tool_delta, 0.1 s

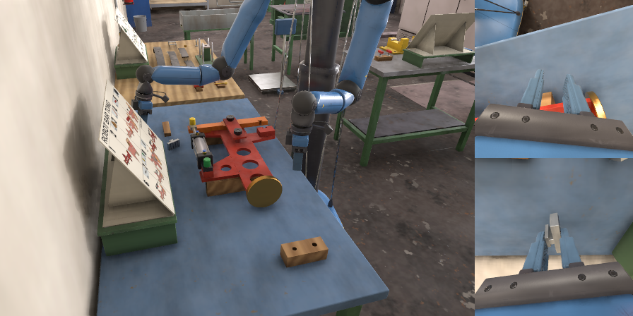R -401 683 1324, -19 98 -10, 46 0 -89, 23. L 207 660 1007, 0 100 0, -16 0 -99, 33. Base. Camera 765, 0 54 84, 100 0 0

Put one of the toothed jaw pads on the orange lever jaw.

R529547474500501502477 L500500500 B500500500
